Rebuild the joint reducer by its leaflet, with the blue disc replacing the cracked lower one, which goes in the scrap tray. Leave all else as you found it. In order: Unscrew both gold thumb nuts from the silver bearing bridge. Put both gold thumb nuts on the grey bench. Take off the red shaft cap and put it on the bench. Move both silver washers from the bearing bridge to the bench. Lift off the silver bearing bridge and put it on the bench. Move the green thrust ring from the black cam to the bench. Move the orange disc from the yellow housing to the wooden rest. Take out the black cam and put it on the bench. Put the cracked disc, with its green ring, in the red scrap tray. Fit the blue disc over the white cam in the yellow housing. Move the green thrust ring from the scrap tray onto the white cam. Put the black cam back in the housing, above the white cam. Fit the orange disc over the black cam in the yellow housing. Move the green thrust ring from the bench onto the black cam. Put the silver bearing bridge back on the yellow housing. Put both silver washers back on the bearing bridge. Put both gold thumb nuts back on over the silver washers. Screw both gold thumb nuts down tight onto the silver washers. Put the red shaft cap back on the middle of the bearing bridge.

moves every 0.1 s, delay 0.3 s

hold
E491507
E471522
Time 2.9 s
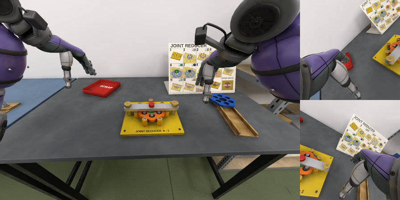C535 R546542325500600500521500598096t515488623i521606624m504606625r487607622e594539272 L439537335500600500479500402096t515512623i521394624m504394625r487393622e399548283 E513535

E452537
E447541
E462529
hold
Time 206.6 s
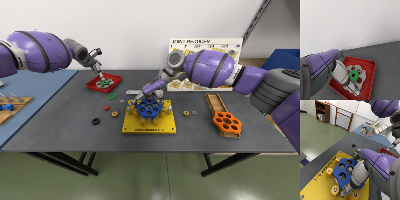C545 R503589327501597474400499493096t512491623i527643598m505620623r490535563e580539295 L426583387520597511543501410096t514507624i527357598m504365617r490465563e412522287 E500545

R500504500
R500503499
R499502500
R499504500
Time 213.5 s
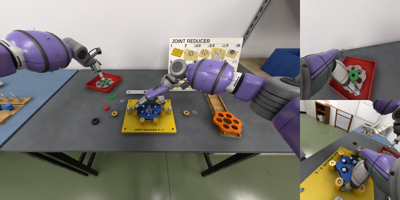C545 R505596326497597474400495493096t514503625i527643598m504633618r490535563e583543293 L426583387520597511543501410096t514507624i527357598m504365617r490465563e412521286 E500545

R499500500t502507501m501498500
Rt504507501
Rt505506501m501497500
Rt505505500m501497501
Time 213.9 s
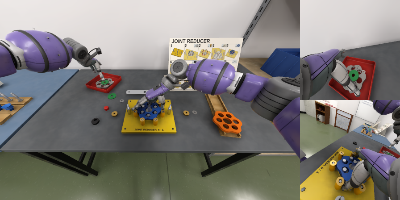C545 R506596326497597474400495493096t513505626i527643598m504634617r490535563e583543293 L426583387520597511543501410096t514507624i527357598m504365617r490465563e412521287 E500545

Rm500496502
hold
hold
hold
Rt496485498m499501501
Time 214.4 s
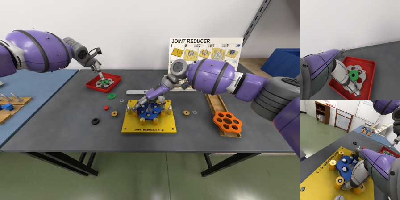C545 R506596326497597474400495493096t516504625i527643598m505633617r490535563e583543293 L426583387520597511543501410096t514507624i527357598m504365617r490465563e412521286 E500545

Rt495479495m499501502
Rt495480494m498499503
Rt499491497m500500501
Rt503504502m500500499
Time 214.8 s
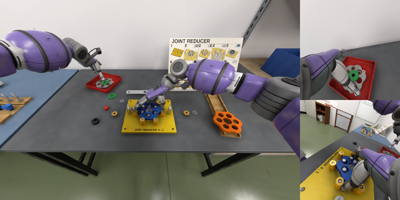C545 R505596326497597474400495492096t513492624i527643598m504634618r490535563e583543293 L426583387520597511543501410096t514507624i527357598m504365617r490465563e412521286 E500545

Rt507513503
Rt507515503m501500499
Rt502507501
Rt499501500
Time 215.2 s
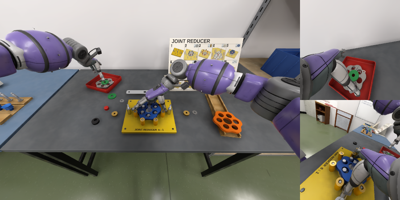C545 R505596326497597474400495493096t514489623i527643598m503633618r490535563e583543293 L426583387520597511543501410096t514507624i527357598m504365617r490465563e412521287 E500545

hold
Rt499500500
hold
hold
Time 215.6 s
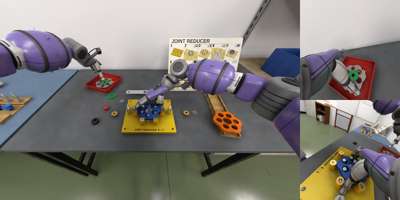C545 R506596326497597474400495493096t515491623i527643598m504633618r490535563e583543293 L426583387520597511543501410096t514507624i527357598m504365617r490465563e412521287 E500545

R498500501
R496499502t499503501
R495497503
R494495503
R494492501
R495490500t500506502
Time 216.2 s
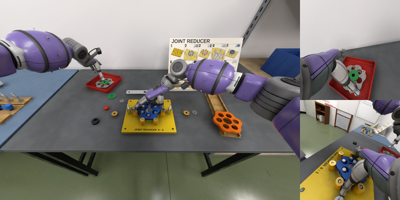C545 R505596326497597474400495493096t515489622i527643598m504633618r490535563e582543294 L426583387520597511543501410096t514507624i527357598m504365617r490465563e412521287 E500545

R496489500
R497489500e498493502
R497489499e500490501
R498491499
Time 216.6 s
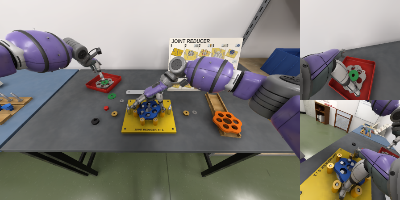C545 R504593327497597474400495493096t516487621i527643598m504633618r490535563e582542294 L426583387520597511543501410096t514507624i527357598m504365617r490465563e412521287 E500545

R499495499
Rt500505501
R499499500t500505501
hold
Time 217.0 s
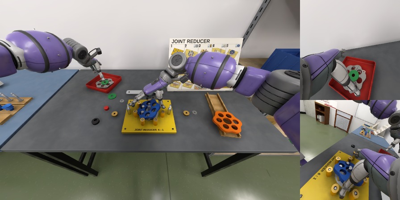C545 R503589327497597474400495493096t515490622i527643598m504633618r490535563e582539294 L426583387520597511543501410096t514507624i527357598m504365617r490465563e412521287 E500545

R499499500
hold
hold
Rt518488497
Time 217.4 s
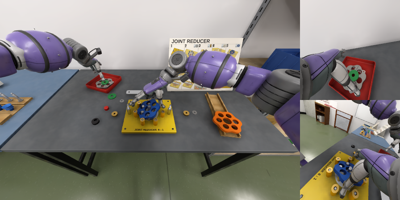C545 R503589327497597474400495493096t515490622i527643598m504633618r490535563e582539294 L426583387520597511543501410096t514507624i527357598m504365617r490465563e412521287 E500545

Rt528487495
Rt531488493
Rt503491496
Rt487495500
Rt482498501
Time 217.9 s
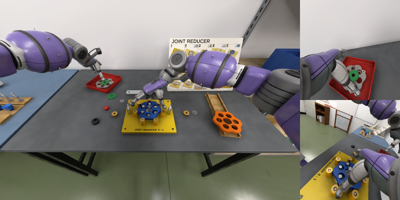C545 R503588327497597474400495493096t536480619i527643598m504633618r490535563e582539294 L426583387520597511543501410096t514507624i527357598m504365617r490465563e412521287 E500545

Rt489497500
hold
hold
Li500500499m500502501
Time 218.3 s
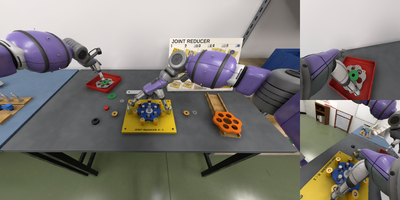C545 R503588327497597474400495493096t528477618i527643598m504633618r490535563e582539294 L426583387520597511543501410096t514507624i527357598m504365617r490465563e412521287 E500545

Lt500501499i496508508m499523508
Lt500503499i492521518m499561503r500498501
Lt501504499i490530521m501581474r500496502
Lt501504499i493526515m503564453r500496502
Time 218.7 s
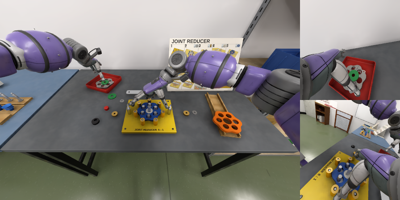C545 R503588327497597474400495493096t525475618i527643598m504633618r490535563e582539294 L426583387520597511543501410096t514507624i526361602m504371619r490465563e412521287 E500545

Lm502531459r500496502
Lm501508481r500498501
Lm500502493
Lm500500495
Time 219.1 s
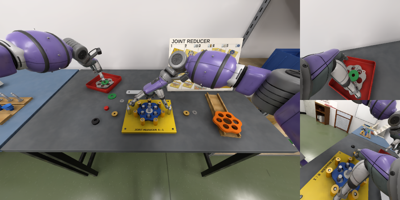C545 R503588327497597474400495493096t525475618i527643598m504633618r490535563e582539294 L426583387520597511543501410073t515512623i516392623m506455582r490461566e412521287 E500545

R500498500 L499503502499499502500t500490501i500506502
R499495500 L498507505497499506500t500485501i500511502
R499489500 L496513509495499510500t500485498i500511501
R500483500 L495519511493499513500t500488493i500512497
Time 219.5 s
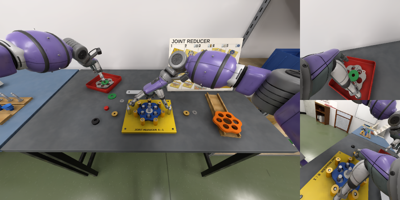C545 R503588327497597474400495493096t525475618i527643598m504633618r490535563e582539294 L426583387519598510543501410069t515510623i516395624m506456574r490460566e413522287 E500545

R506480499 L495519510493499512500t500492490i500511491
R516481496502501500500 L496515507496499508500t500497495i500509490
R529486493504503499500 L497509504t500496493
R541492491506505498500e539490477 Lt500498498i500501500
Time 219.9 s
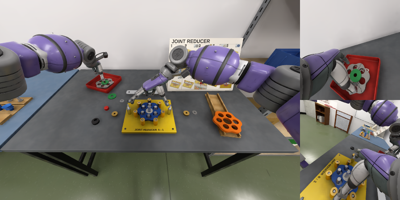C545 R504582326497597474400495493096t525475618i527643598m504633618r490535563e583536294 L423590390503600501544500410042t515491618i516413622m506456574r490460566e425528294 E500545

R550497490507505498500e544491470 Lt500494496i500503501m500500499r500500499
R554499489508505498500 Lt500498498i500501499m501500500r499500500
R556500488508505497500 Lt500496498i500504498m500500499r500500499
R557499488507505497500 Lt500496499i500505498m500500497r500500497
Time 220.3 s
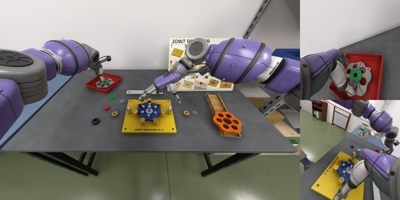C545 R520578324498599483400498499096t525475618i527643598m504633618r490535563e599532285 L422593392500600500545500411036t515488613i516417617m506456574r490460566e429531295 E500545

R555502489506504498500
R552504491507504498500e527497460 Lt500503501i500497500m500500502r500500501
R550505492505503498500 Lt500501500i500499499m500500502r500500501
R547507492 Lt500499500i500501499m500500498r500499498
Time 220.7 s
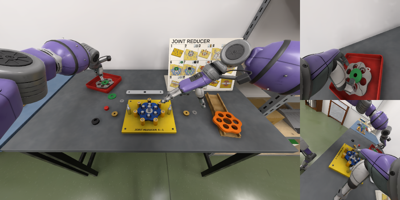C545 R544578320500600495400500506096t525475618i527643598m504633618r490535563e615532268 L422593392500600500545500411028t516483611i516423614m506456571r490460563e429530295 E500545

R546509493500501499500 Lt500497499i500504499m500500497r500500497
R545510493 Lt500504500i500497498m500500502r500500502
R546511492
R545511491
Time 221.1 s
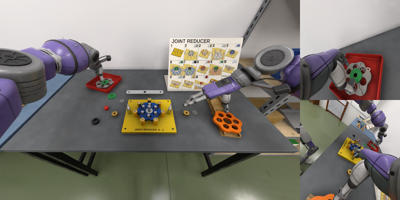C545 R565581316502600500400502509096t525475618i527643598m504633618r490535563e623532254 L422592391500600500545500411028t515483611i516423614m506456571r490459562e428530295 E500545

R542510491
R536508493
R527506495
R518503497
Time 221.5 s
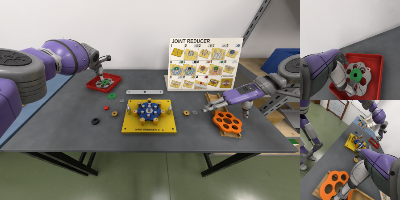C545 R584585313502600500400502509096t525475618i527643598m504633618r490535563e626533244 L422592391500600500545500411035t515488611i516419612m506456574r490460566e428530295 E500545

R510502498
R504501500
hold
hold
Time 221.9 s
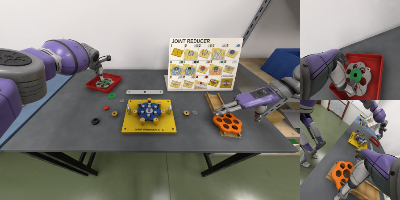C545 R593587311502600500400502509096t525475618i527643598m504633618r490535563e627533241 L422592391500600500545500411035t516488611i516419612m506456574r490460566e428530295 E500545

hold
L500509500
L500517500
R500500500 L500519501
L499516501
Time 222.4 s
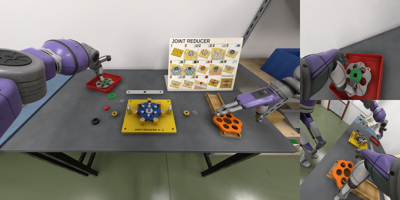C545 R593587312502600499400502509096t525475618i527643598m504633618r490535563e627533242 L422593392500600500545500411035t516488611i516419612m506456574r490460566e429531295 E500545

L500512501
L501507500
L501503500
hold
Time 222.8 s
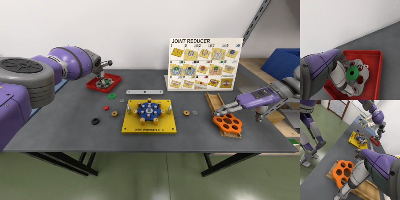C545 R593587311502600499400502509096t525475618i527643598m504633618r490535563e627533241 L422600392500600500545500411035t516488611i516419612m506456574r490460566e431536296 E500545

hold
L500504500t501495496i500505496
L500506500
Li500505497
